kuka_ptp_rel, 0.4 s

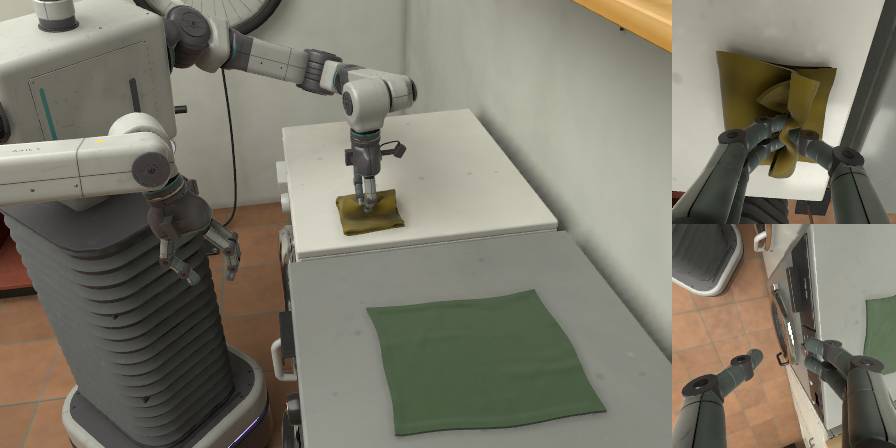R joints 117 46 -108 110 -85 68 -154, 498 -102 984, 18 16 -97, 77 59 24, 45, tips 0 -32 145, 12 31 147, -12 30 147. L joints 47 57 -36 103 -113 103 -12, 502 316 888, 0 0 -100, 74 -67 0, 0, tips 0 12 145, 12 -3 146, -12 -4 146. Torso joints 231. Camera 1121 -531 1559, -53 63 -57, 79 61 -5

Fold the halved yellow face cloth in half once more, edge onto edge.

R: GRIP(45.2)
L: PTP_REL {A1 1.23, A2 -0.47, A3 0.10, A4 -0.05, A5 0.33, A6 1.30, A7 0.29}
L: GRIP(55.9)
L: SET_thumb({thumb_x 0.0, thumb_y 43.1, thumb_z 11.4})
L: SET_index({index_x 0.0, index_y -43.9, index_z 7.6})
L: SET_middle({middle_x 0.0, middle_y -44.4, middle_z 8.0})
